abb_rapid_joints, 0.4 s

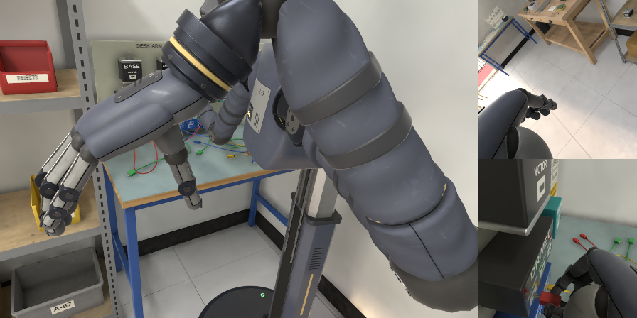R joints 11 25 59 100 -42 -103 97, 186 -740 201, 12 -52 -85, -98 -22 0, 2, tips 16 35 124, 16 60 126, 7 44 66, -10 42 58, -22 41 53. L joints 4 83 44 112 88 -102 17, 389 470 482, 0 0 -100, -100 0 0, 96, tips 15 12 123, 21 -106 124, 4 -106 125, -13 -107 122, -28 -104 102. Torso joints 795. Base. Camera 360 731 666, -24 -86 -46, -97 22 9
T_ROB_R: MoveAbsJ [10.7,24.5,59.5,100.3,-42.4,-102.9,97.2], vmax, fine, tool0;
T_ROB_R: g_MoveTo 2.0;
T_ROB_R: Set_thumb [15.5,35.0,124.3];
T_ROB_R: Set_index [15.5,59.8,125.7];
T_ROB_R: Set_middle [6.9,44.3,65.8];
T_ROB_R: Set_ring [-9.7,42.3,58.0];
T_ROB_R: Set_little [-21.5,41.0,52.8];
T_ROB_L: MoveAbsJ [4.1,82.6,43.7,111.7,88.1,-102.1,16.9], vmax, fine, tool0;
T_ROB_L: g_MoveTo 96.0;
T_ROB_L: Set_thumb [15.0,12.0,123.1];
T_ROB_L: Set_index [21.1,-105.6,124.2];
T_ROB_L: Set_middle [4.0,-106.2,125.3];
T_ROB_L: Set_ring [-12.6,-106.9,121.5];
T_ROB_L: Set_little [-28.1,-104.4,102.2];
Set_torso [794.8];
Set_base [0.0,0.0,0.0];

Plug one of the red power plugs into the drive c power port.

T_ROB_R: MoveAbsJ [11.6,25.2,59.5,98.6,-42.6,-102.0,97.4], vmax, fine, tool0;
T_ROB_R: g_MoveTo 0.0;
T_ROB_R: Set_thumb [15.9,41.0,122.5];
T_ROB_R: Set_index [16.5,50.9,122.7];
T_ROB_R: Set_middle [6.8,44.3,65.5];
T_ROB_R: Set_ring [-9.7,42.3,59.0];
T_ROB_R: Set_little [-21.3,41.0,53.0];
T_ROB_L: MoveAbsJ [4.0,82.8,43.6,111.8,88.1,-101.9,17.0], vmax, fine, tool0;
Set_base [0.0,-0.1,0.0];
